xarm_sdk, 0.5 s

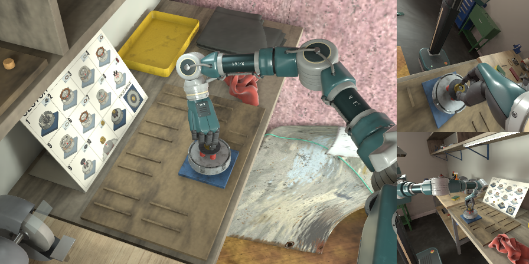R 520 -320 113, -2 -1 -100, -60 80 1, 8, tips 15 31 124, 16 63 126, 6 45 62, -10 43 55, -22 42 51. Base. Camera 246 503 1084, 24 -64 -73, -94 -35 0
arm.set_servo_cartesian([519.6, -320.1, 112.8, 179.6, -1.1, -143.1])
arm.set_gripper_position(72)
arm.move_thumb(15.2, 30.5, 123.8)
arm.move_index(15.6, 62.6, 125.7)
arm.move_middle(6.5, 44.7, 62.5)
arm.move_ring(-10.5, 43.4, 55.5)
arm.move_little(-22.0, 41.7, 50.7)
base.move(0.0, 0.0, 0.0)

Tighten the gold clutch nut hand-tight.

arm.set_servo_cartesian([519.7, -320.7, 112.1, 179.7, -0.5, -195.7])
arm.set_gripper_position(0)
arm.move_thumb(20.8, 63.6, 109.5)
arm.move_index(22.2, 28.2, 108.6)
arm.move_middle(6.5, 44.8, 62.4)
arm.move_ring(-10.7, 43.7, 55.3)
arm.move_little(-21.5, 41.3, 51.2)
base.move(0.2, 0.0, 0.0)
